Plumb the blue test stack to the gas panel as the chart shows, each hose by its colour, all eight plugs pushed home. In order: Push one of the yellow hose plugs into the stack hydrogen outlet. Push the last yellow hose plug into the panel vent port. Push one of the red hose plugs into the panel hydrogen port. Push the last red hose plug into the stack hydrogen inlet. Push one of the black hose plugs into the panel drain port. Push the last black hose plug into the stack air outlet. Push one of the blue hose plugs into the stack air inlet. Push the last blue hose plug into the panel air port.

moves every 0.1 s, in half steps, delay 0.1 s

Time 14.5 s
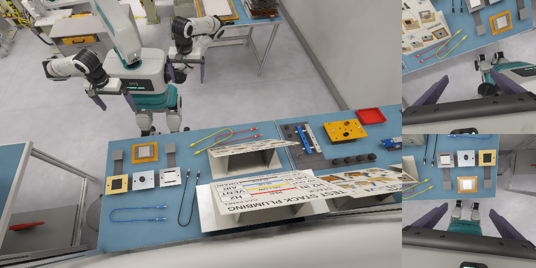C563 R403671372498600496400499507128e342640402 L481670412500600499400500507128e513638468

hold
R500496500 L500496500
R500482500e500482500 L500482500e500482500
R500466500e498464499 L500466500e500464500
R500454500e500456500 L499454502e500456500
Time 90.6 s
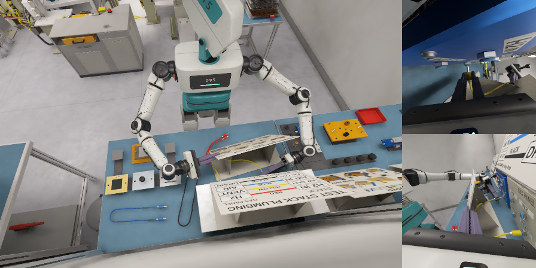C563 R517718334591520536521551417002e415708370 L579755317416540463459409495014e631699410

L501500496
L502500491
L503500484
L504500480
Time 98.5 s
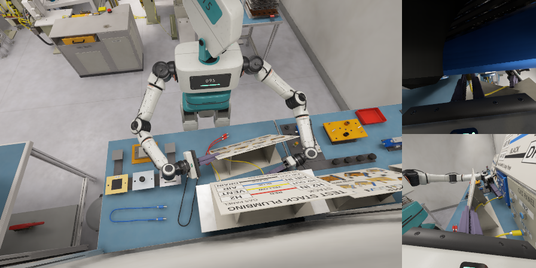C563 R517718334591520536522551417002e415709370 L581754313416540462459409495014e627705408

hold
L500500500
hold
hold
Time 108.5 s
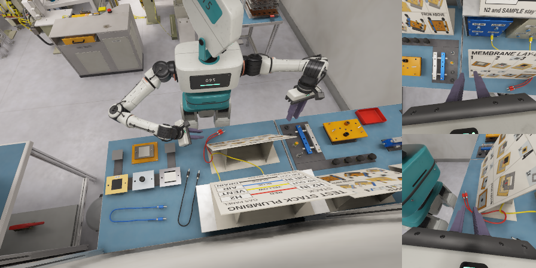C563 R496729371564571530521521405022e390696383 L608692371508598479405501469028e642667432

R545534534482486522500
R546534532482488522500
R547534531482488522500
R547532531482486522500
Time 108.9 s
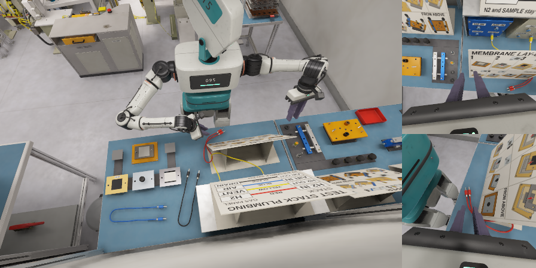C563 R505737379548584524528512405022e403697372 L608692371508598479405501469028e642667432

R547532531482486522500
R547532528482488522500
R547532528482488522500
R544528528482488522500e614484472
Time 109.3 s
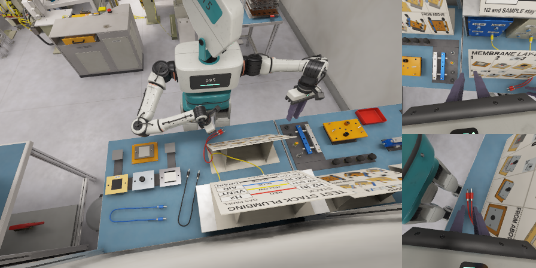C563 R516745386531594516536504407022e424697362 L608692371508598479405501469028e642667432

R538522523486490517500
R527516517490492512500
R514510509
hold
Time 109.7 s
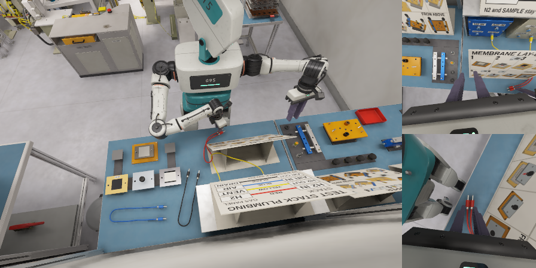C563 R524750392517598507543499410022e445695358 L608692371508598479405501469028e642667432

hold
R500498500500500500500
hold
R497500500
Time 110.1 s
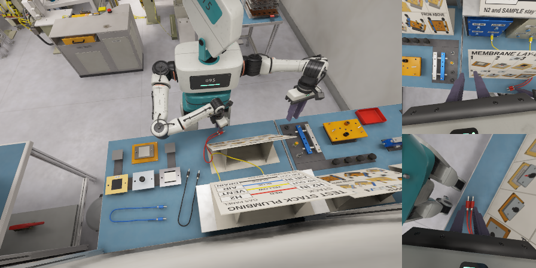C563 R524750392516598507543499410022e447695358 L608692371508598479405501469028e642667432

R488508495500498500500
R478516489
R464526481500496500500
R455530476
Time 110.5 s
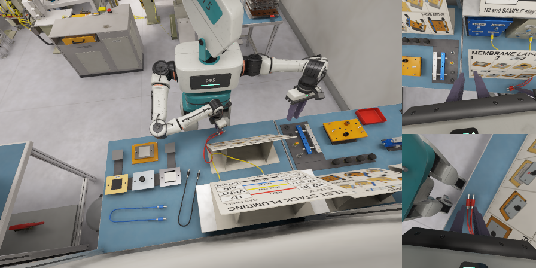C563 R522752391516598507544499410022e444695358 L608692371508598479405501469028e642667432

R460526480500496500500
R473520486
R485520493
R494520498
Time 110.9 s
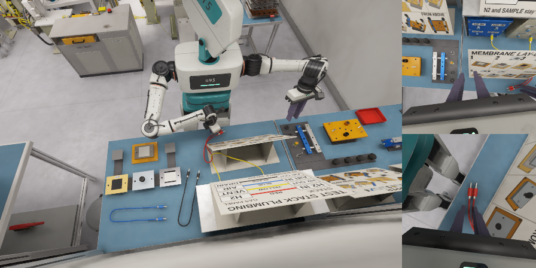C563 R514758386516598507547499412022e433697360 L608692371508598479405501469028e642667432

R499512502
R500504503500500500500
R496500507
R495500512
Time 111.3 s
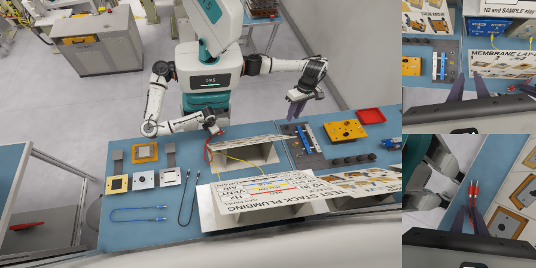C563 R513760386516598507547499412022e432699360 L608692371508598479405501469028e642667432

R494500513
R494500513
R494502513
R494502513
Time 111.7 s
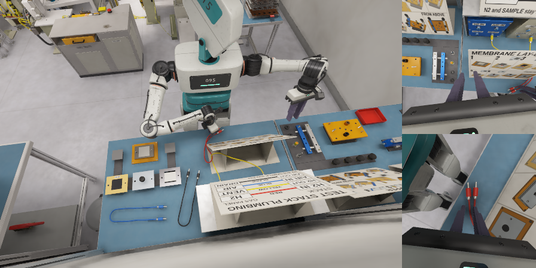C563 R512760389516598507547499412022e432699361 L608692371508598479405501469028e642667432

R495500509
hold
hold
hold
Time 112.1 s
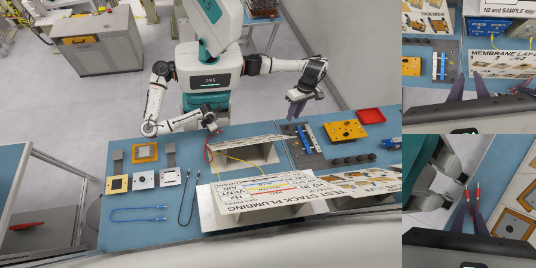C563 R511760391516598507547499412022e431699361 L608692371508598479405501469028e642667432

R505500504500494500500
R508500506500488500500
R512500510500482500500
R515500513500478500500
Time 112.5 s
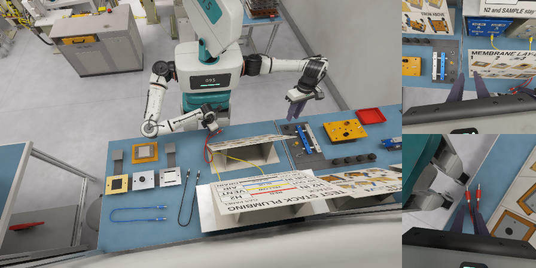C563 R512761392516598508550499414022e432699360 L608692371508598479405501469028e642667432

R517502514500476500500
R519502515500478500500
R519502518500482500500
R519504518500486500500
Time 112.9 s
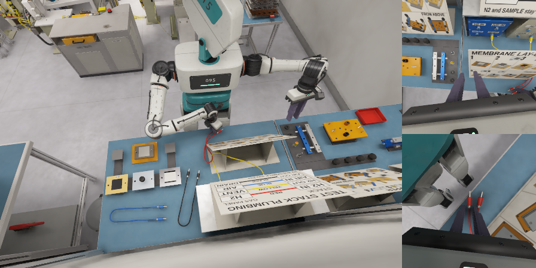C563 R515761395514598511564499423022e438699360 L608692371508598479405501469028e642667432

R516508516500492500500
R511508512
hold
R502502501
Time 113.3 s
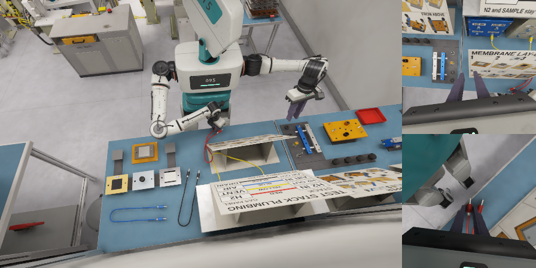C563 R518762398513598512569499428022e443700360 L608692371508598479405501469028e642667432

hold
R500500500
hold
R498502499
R497504497
R497506497
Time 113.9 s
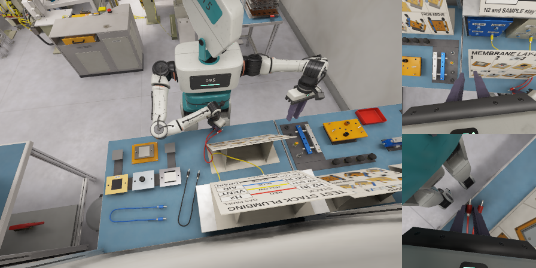C563 R518763398513598512569499428022e443700360 L608692371508598479405501469028e642667432

R498506499
R500508500
R500508500
R500500500
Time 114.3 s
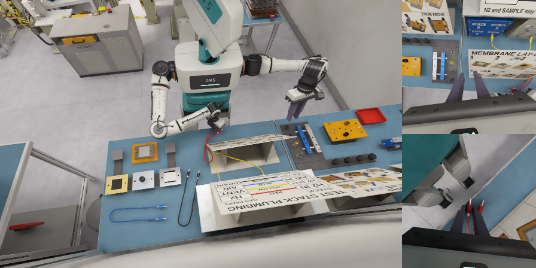C563 R518764398513598511569499428022e443701360 L608692371508598479405501469028e642667432

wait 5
R500500500500500500478
hold
hold
hold
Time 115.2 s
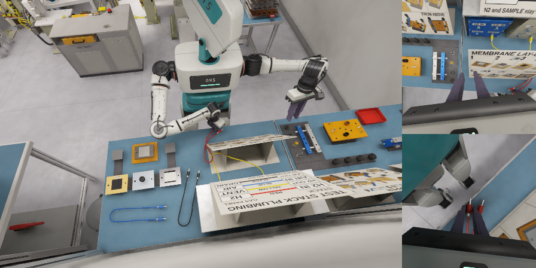C563 R518764398513598512569499428015e443701360 L608692371508598479405501469028e642667432

hold
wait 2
R494488498
R488472495
R484456492501500498500
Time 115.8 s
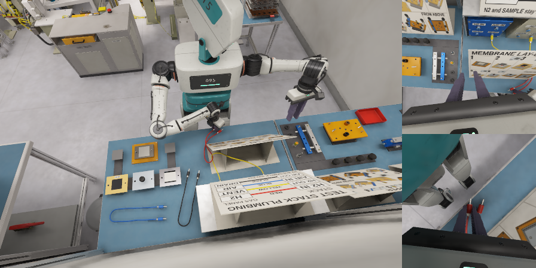C563 R517762398513598511569499428014e442700360 L608692371508598479405501469028e642667432

R479446488501502498500
R471444481501506498500
R467448478501512498500
R465452474501516498500
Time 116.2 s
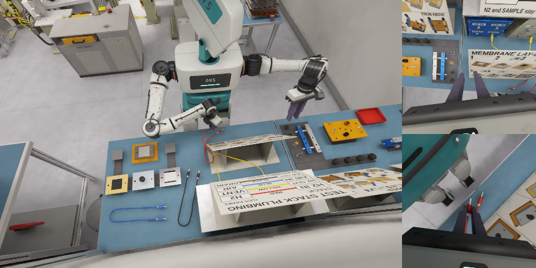C563 R512750394515598512567498426014e436695358 L608692371508598479405501469028e642667432

R463456470503520497500
R463458470504522498500
R462458471503522497500
R461458468503524497500
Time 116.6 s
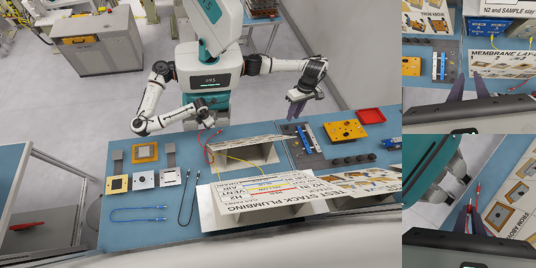C563 R504740388519597511555499416014e424690360 L608692371508598479405501469028e642667432

R461458468503524497500
R461458468503522497500
R463460467501522498500
R467464468503524497500
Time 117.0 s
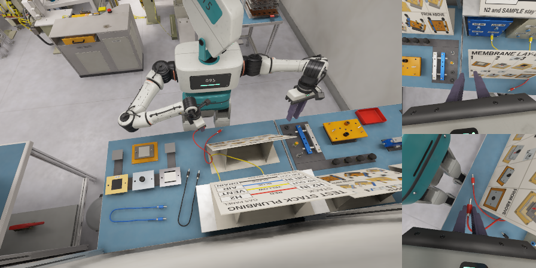C563 R496731381524597509539499408014e411685364 L608692371508598479405501469028e642667432

R474466466501524496500
R481470463501524496500
R486472463501526496500
R489474463499528494500
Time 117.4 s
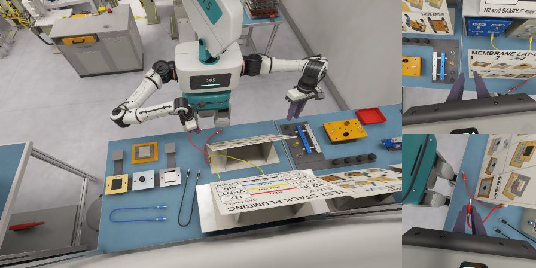C563 R491724373529596505521499402014e402682369 L608692371508598479405501469028e642667432

R489476463499528494500
R489476463499528494500
R492476462498528496500
R492476462498528496500
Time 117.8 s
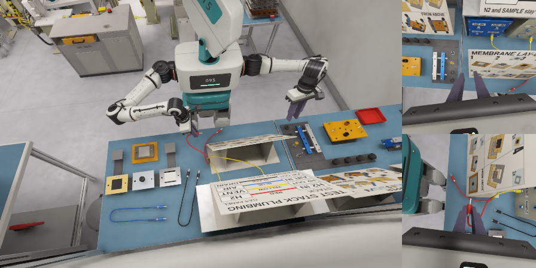C563 R489718365533594498500498400014e398680372 L608692371508598479405501469028e642667432

R491478461499528494500
R491478461499528494500
R491476461498528493500
R489474463498526493500
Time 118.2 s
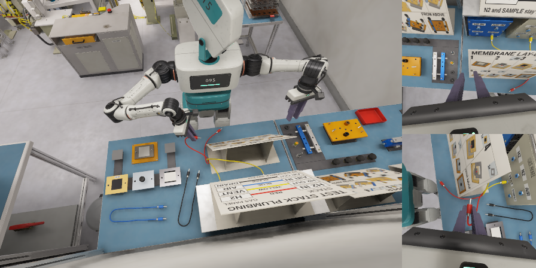C563 R487713356536593491479499402014e395678373 L608692371508598479405501469028e642667432

R489476463499526494500
R492478462499528494500
R496480461498528496500e497486500
R502482460497528495500
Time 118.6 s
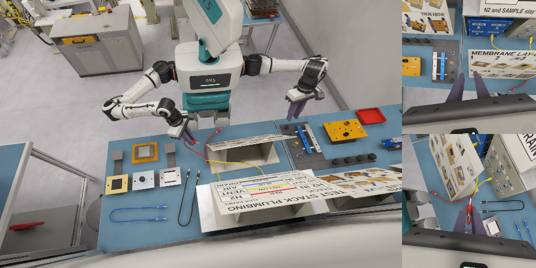C563 R486708347538591482459500409014e394676375 L608692371508598479405501469028e642667432

R507484459495528496500
R515488460495526496500
R519490458495526496500
R520492457495528496500
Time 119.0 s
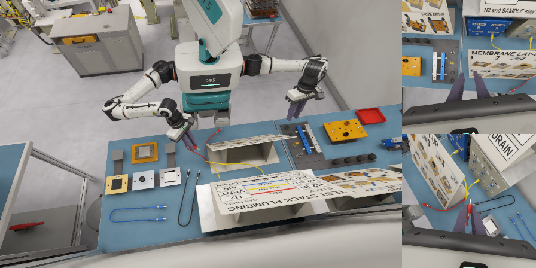C563 R488705338536589472441499419014e396674373 L608692371508598479405501469028e642667432

R520494460495528496500
R519492461494528495500
R519490461494528495500
R519490461495526496500
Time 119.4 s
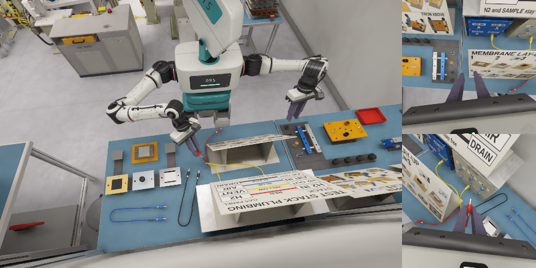C563 R492703329532587462425499434014e402673368 L608692371508598479405501469028e642667432

R517492460494526498500
R517492460493528496500
R517492460494528495500
R517490460495526496500
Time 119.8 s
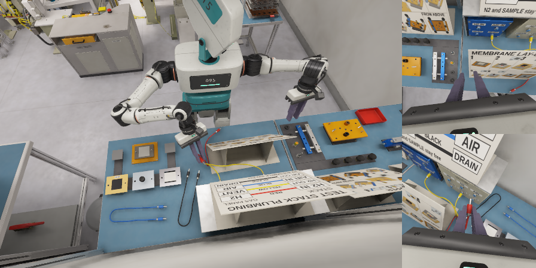C563 R497701320525584452413499451014e409671364 L608692371508598479405501469028e642667432

R516490461495526496500e533484485
R514492470495522496500
R511494478497516497500
R505498488
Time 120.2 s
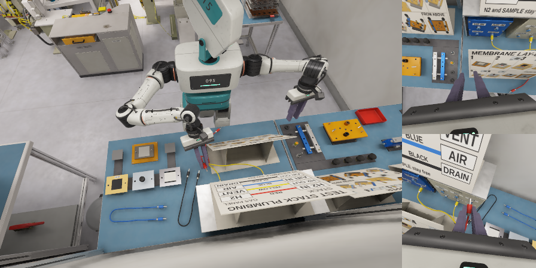C563 R500699313519582446405500468014e416668361 L608692371508598479405501469028e642667432

hold
hold
hold
R500500500
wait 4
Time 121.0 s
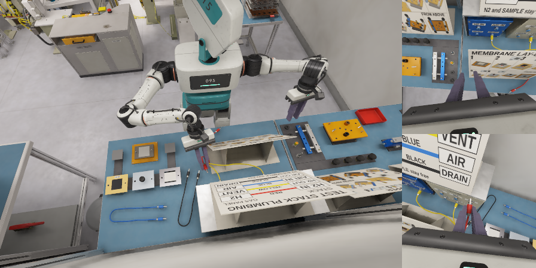C563 R500699312518582446405500469014e417668361 L608692371508598479405501469028e642667432

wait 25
R510500498500502500500
R521500494500506500500
R535502490499508502500
R544500487497510500500
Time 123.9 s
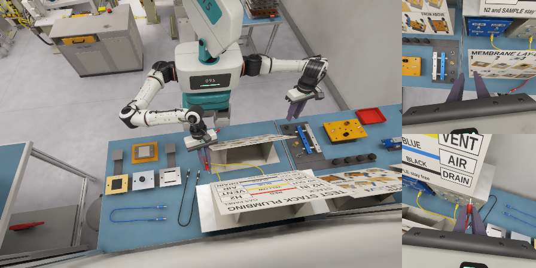C563 R503699311516582445404500472014e420668360 L608692371508598479405501469028e642667432

R548500485498512499500
R548500485500512500500
R547500487500510500500
R547500490497510500500
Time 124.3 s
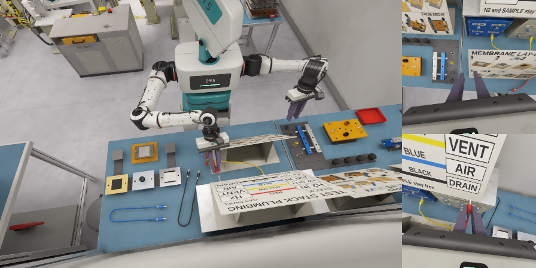C563 R514700308511582444402500480014e432666357 L608692371508598479405501469028e642667432

R548502493500508500500
R547506497503506500500
R544512503504504501500
R545516508504502501500e546496501
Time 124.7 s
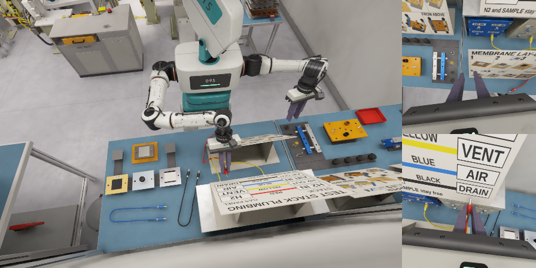C563 R524701307507583445401500486014e445665356 L608692371508598479405501469028e642667432

R545518514507500501500
R544518516507500501500
R540524517510500500500
R534528518514500501500
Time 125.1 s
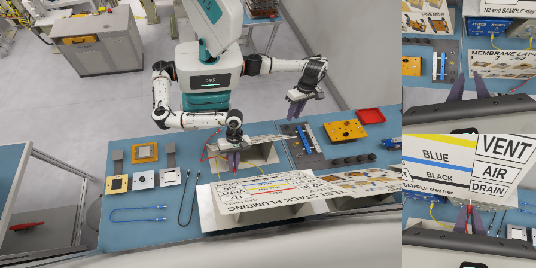C563 R534705310506586449401499487014e456665356 L608692371508598479405501469028e642667432

R529534519519498502500
R523536519520498501500
R516528516517500501500
R508520512512500502500
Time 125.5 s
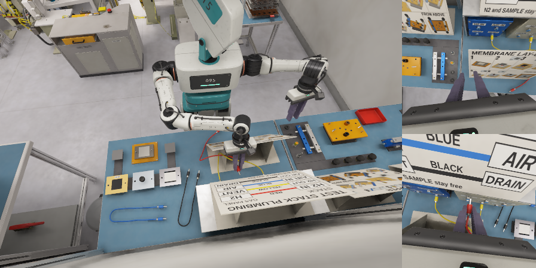C563 R540712313505592462401500486014e464668358 L608692371508598479405501469028e642667432

R505512507507500501500
hold
R500500500500500500500
hold
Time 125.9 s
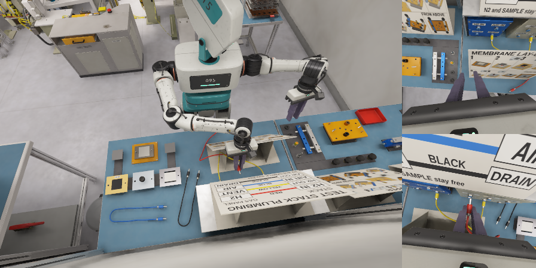C563 R541714315504594466401500486014e467669358 L608692371508598479405501469028e642667432

hold
R500508497502500501500
R500520497504500501500
R501534498506500499500
